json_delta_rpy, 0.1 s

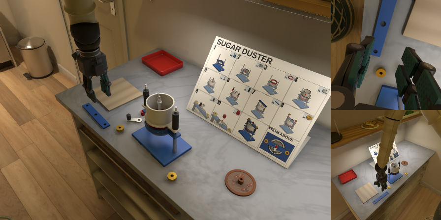R 573 -184 127, -1 -1 -100, 86 -51 0, 44. Base. Camera -46 -654 680, 72 25 -65, 33 -94 0

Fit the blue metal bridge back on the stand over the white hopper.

{"arm": {"position": {"x": 0.5, "y": 10.9, "z": -19.9}}}
